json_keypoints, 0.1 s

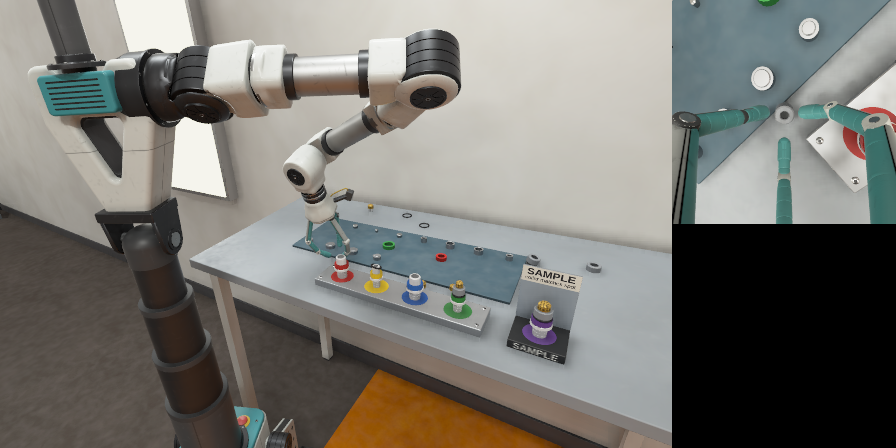R 261 -364 44, 33 -14 -93, -93 13 -35, 37, tips 0 -25 199, 21 13 199, -21 13 199. Base. Camera -648 -550 561, 89 18 -42, 16 -98 -8
{"arm": {"points": [222.0, -346.2, 156.4, 287.7, -367.1, 54.2, 234.9, -359.9, 34.5], "thumb": [0.0, -24.9, 199.3], "index": [21.3, 12.5, 199.1], "middle": [-21.3, 12.7, 198.8]}, "base": [0.0, 0.0, 0.000]}

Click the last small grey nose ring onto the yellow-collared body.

{"arm": {"points": [222.8, -347.4, 152.2, 288.8, -368.4, 50.0, 235.5, -361.0, 30.2], "thumb": [0.0, -24.7, 199.1], "index": [21.6, 12.8, 199.2], "middle": [-21.6, 12.9, 198.9]}, "base": [0.0, 0.1, 0.000]}
